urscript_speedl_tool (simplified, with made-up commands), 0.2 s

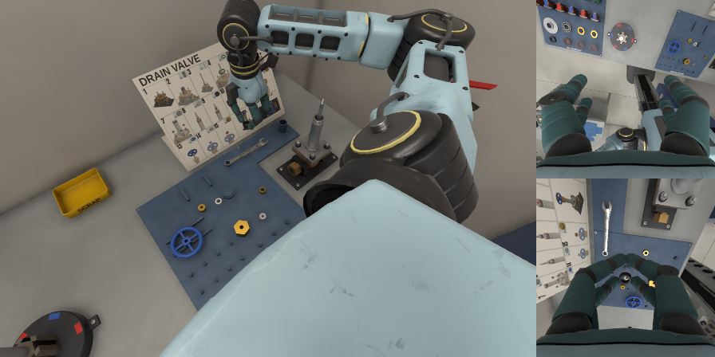R -40 439 452, 3 100 5, 74 1 -67, 0, tips 19 -6 130, 19 7 131, -19 15 131, -19 -17 131. L -417 87 -50, 0 100 0, 61 0 79, 100, tips 19 58 131, 19 -58 131, -19 -58 131, -19 58 131. Base. Head -52 58. Camera 668, 0 85 53, 100 0 0

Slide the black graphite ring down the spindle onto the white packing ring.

right: speedl(in_tool([0.128, 0.072, -0.150, 0.00, 0.00, -0.03]), a=5)
right: rq_move(255)
right: set_thumb([0.000, 0.000, 0.000])
right: set_index([0.000, 0.000, 0.000])
right: set_middle([0.000, 0.000, 0.000])
right: set_ring([0.000, 0.000, 0.000])
left: speedl(in_tool([0.000, 0.000, 0.000, 0.00, 0.00, 0.00]), a=5)
left: rq_move(28)
left: set_thumb([0.000, 0.000, 0.000])
left: set_index([0.000, 0.000, 0.000])
left: set_middle([0.000, 0.000, 0.000])
left: set_ring([0.000, 0.000, 0.000])
set_base([0.000, 0.000, 0.00])
set_head([0.00, 0.00])
